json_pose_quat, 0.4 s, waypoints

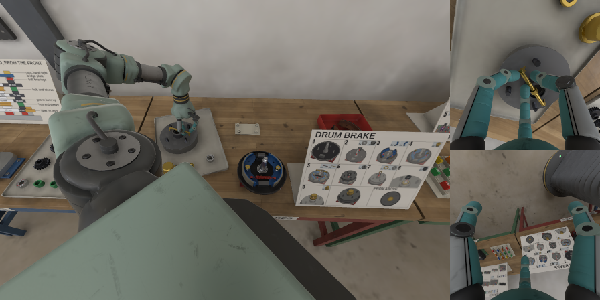R 363 -405 460, 0 0 -100, 0 100 0, 142, tips 0 -82 147, 71 41 147, -71 41 147. L 310 579 81, -11 -7 -99, -85 -51 13, 21, tips 0 19 147, 16 -9 146, -16 -9 147. Base. Head 48 54. Camera 73 55 682, 39 44 -81, 74 -67 0
{"right": {"position": [0.363, -0.405, 0.460], "rotation": [0.000, -0.001, -1.000, 0.000], "gripper": 0.142, "thumb": [0.000, -0.082, 0.147], "index": [0.071, 0.041, 0.147], "middle": [-0.071, 0.041, 0.147]}, "left": {"position": [0.310, 0.579, 0.081], "rotation": [0.059, 0.867, -0.493, -0.033], "gripper": 0.021, "thumb": [0.000, 0.019, 0.147], "index": [0.016, -0.009, 0.146], "middle": [-0.016, -0.009, 0.147]}, "base": [0.000, 0.000, 0.000], "head": [0.836, 0.942]}

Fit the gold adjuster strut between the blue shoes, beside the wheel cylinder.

{"right": {"position": [0.362, -0.405, 0.460]}, "left": {"position": [0.310, 0.578, 0.075], "gripper": 0.023, "index": [0.017, -0.010, 0.147], "middle": [-0.017, -0.010, 0.146]}}
